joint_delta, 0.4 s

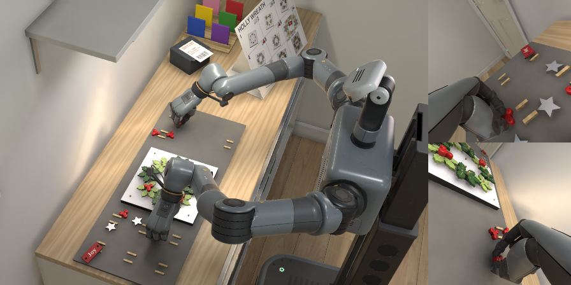R joints 38 68 -44 108 66 -48 -5, 626 -230 29, 18 -10 -98, 67 74 5, 0, tips 16 35 124, 24 58 125, 6 45 64, -14 43 56. L joints 97 59 -111 112 78 -90 155, 551 241 26, 0 0 -100, -12 -99 0, 0, tips 17 -35 123, 24 -56 125, 6 -45 63, -14 -43 57. Torso joints 555. Base. Camera 241 1154 1486, 12 -67 -73, -96 -26 7

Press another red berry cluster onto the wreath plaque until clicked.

R515511513509522479500505t500494500i501505500m500500501r500500501 Lt502493498i499507498m500500500r500500499 B500500500
